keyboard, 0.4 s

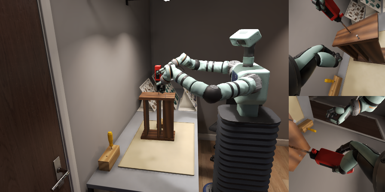R 94 304 1476, -79 51 35, -46 -11 -88, 34, tips -1 16 102, 17 61 105, 5 65 105. L 91 412 1295, -4 100 4, 62 5 -78, 0, tips 29 -54 86, 17 -35 53, 5 -33 53. Base. Camera 821, -1 31 95, 100 4 0

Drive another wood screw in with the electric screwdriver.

R> f1 x15
